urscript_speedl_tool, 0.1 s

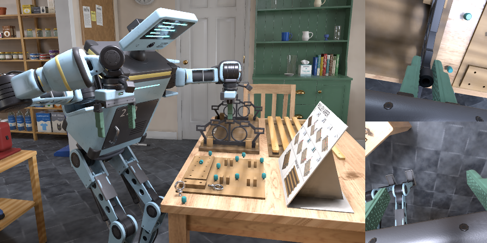R -199 243 939, 0 100 0, -59 0 -80, 110. L 215 331 1472, 0 100 0, -23 0 -97, 17. Base. Camera 1250, 0 23 97, 100 2 0

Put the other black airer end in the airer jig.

speedl(in_tool([0.000, 0.000, 0.000, 0.00, 0.00, 0.00]), a=5) # right
rq_move(0) # right
speedl(in_tool([0.001, -0.001, 0.006, 0.00, 0.00, 0.00]), a=5) # left
rq_move(255) # left
set_base([0.000, 0.000, 0.00])
